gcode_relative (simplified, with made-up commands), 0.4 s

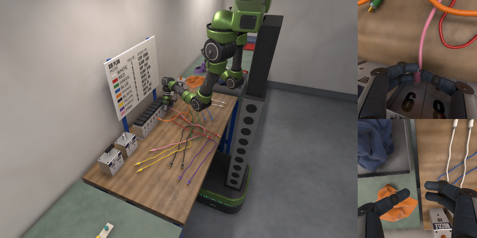R 300 -422 173, -10 0 -99, 0 100 0, 26, tips 0 -22 130, 12 21 131, -12 21 131. L 487 23 37, -1 -28 -96, 3 96 -28, 4, tips 0 13 128, 12 -5 131, -12 -12 130. Base. Camera -146 1180 969, 34 -71 -62, -91 -41 -3

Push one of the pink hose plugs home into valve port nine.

T1 G91 G1 X0.0 Y0.0 Z0.0 A0.0 B0.0 C0.0 S26.5
T2 G91 G1 X0.0 Y0.0 Z0.0 A0.0 B0.0 C0.0 S24.3
T2 M100 (thumb) 0.0 22.0 9.0
T2 M100 (index) 0.0 -24.8 6.0
T2 M100 (middle) 0.0 -20.2 6.1
